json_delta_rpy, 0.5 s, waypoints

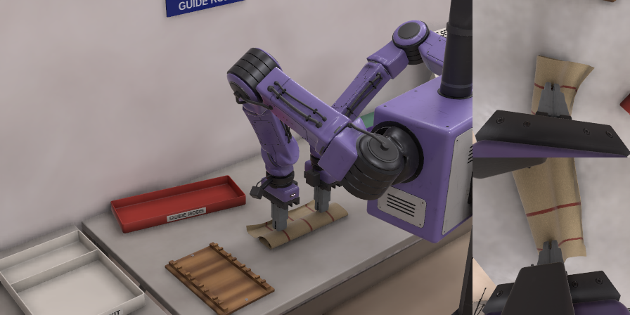R 411 -46 838, 0 0 -100, 99 -14 0, 4. L 431 96 838, 0 0 -100, 99 -14 0, 4. Base. Camera -582 1209 1815, 64 -61 -46, -70 -72 -2

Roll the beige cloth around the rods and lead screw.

{"right": {"position": {"x": 0.0, "y": 0.0, "z": -4.0}, "rotation": {"roll": -0.2, "pitch": -0.4, "yaw": -0.1}, "grip": 0.08}, "left": {"position": {"x": 0.0, "y": 0.0, "z": -4.0}, "rotation": {"roll": 0.3, "pitch": -0.5, "yaw": -0.1}, "grip": 0.07}, "base": {"forward": 0.1, "left": 0.0, "turn_left": 0.0}}
